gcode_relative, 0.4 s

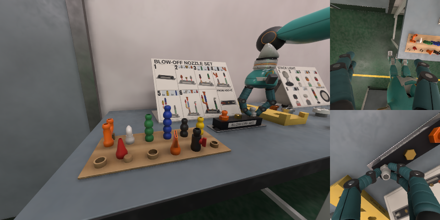R 481 -448 54, 2 3 -100, 56 83 3, 13, tips 0 -16 144, 12 14 146, -12 15 146. L 464 246 339, 0 0 -100, 0 -100 0, 126, tips 0 75 145, 12 -74 147, -12 -74 147. Base. Head -16 15. Camera 189 -25 165, 93 -26 -26, -27 -96 0

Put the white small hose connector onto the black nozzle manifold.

T1 G91 G1 X0.2 Y0.1 Z-0.1 A-0.3 B0.1 C-43.9 S0.0
